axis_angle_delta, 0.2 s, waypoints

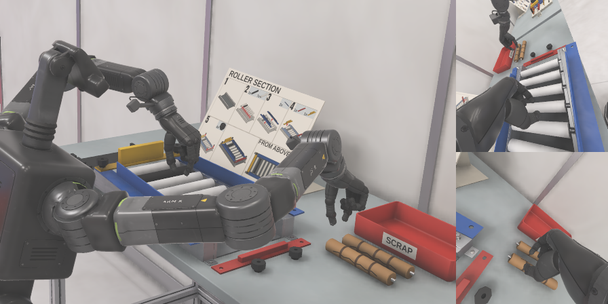R 652 -368 916, 0 1 -100, 100 0 0, 12, tips 15 27 124, 15 66 125, 6 43 74, -10 40 65, -21 39 59. L 467 4 943, 0 0 -100, -43 90 0, 10, tips 15 -29 124, 15 -64 125, 7 -43 74, -10 -40 66, -21 -40 59. Base. Camera -509 -1389 1598, 59 73 -33, 79 -61 6

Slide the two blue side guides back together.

right position: -0.3 3.8 0.3; rotation: 0.05 0.08 1.00 0.7; gripper: 1.0; thumb: 0.0 0.1 0.0; index: 0.0 -0.2 0.1; middle: 0.0 0.0 0.1; ring: 0.0 0.0 0.0; little: -0.1 0.0 0.0
left position: -1.4 -1.6 0.0; rotation: 0.01 0.00 1.00 10.0; gripper: 0.8; thumb: 0.0 -0.2 0.0; index: 0.0 0.3 0.0; middle: -0.1 0.0 0.0; ring: 0.0 -0.1 0.0; little: 0.0 0.0 0.0
base: 0.0 0.0 0.0
